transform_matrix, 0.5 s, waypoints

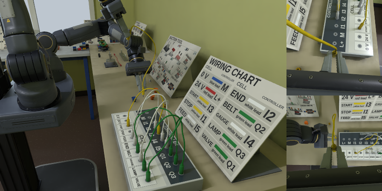R 416 -184 1149, 43 5 -90, 9 -100 -1, 11. L 482 -171 910, 3 -63 -77, -100 -3 -1, 10. Base. Camera 276 -983 1267, 23 88 -42, 97 -25 0
right matrix: 0.899 0.088 0.429 0.416 0.075 -0.996 0.048 -0.184 0.431 -0.011 -0.902 1.149; gripper: 0.011
left matrix: 0.018 -0.999 0.032 0.482 -0.774 -0.034 -0.632 -0.171 0.633 -0.013 -0.774 0.910; gripper: 0.010
base: 0.000 0.000 0.000

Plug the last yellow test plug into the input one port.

right matrix: 0.677 0.291 0.676 0.471 0.208 -0.957 0.204 -0.160 0.706 0.002 -0.708 1.062; gripper: 0.000
left matrix: 0.021 -0.999 0.025 0.590 -0.769 -0.033 -0.638 -0.102 0.639 -0.006 -0.769 1.042; gripper: 0.000
